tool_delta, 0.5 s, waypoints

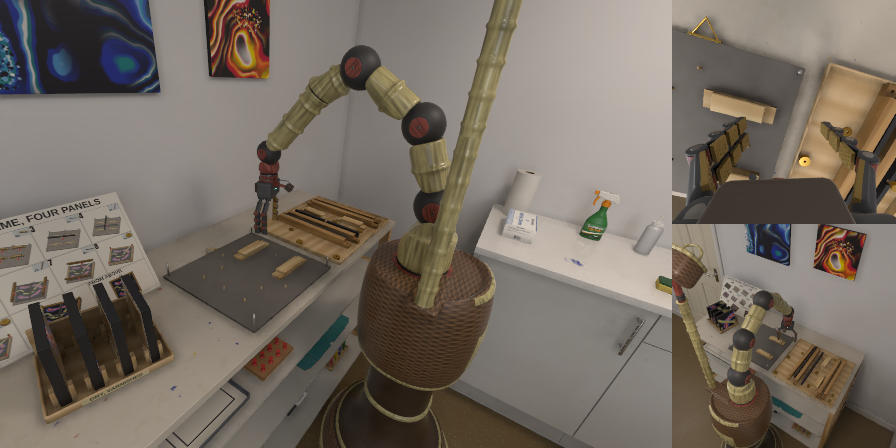R -201 568 1082, 0 100 -1, 23 1 97, 112. Base. Camera 1515, 5 45 89, 99 -10 0

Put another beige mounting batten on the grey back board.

R454667499499500433500
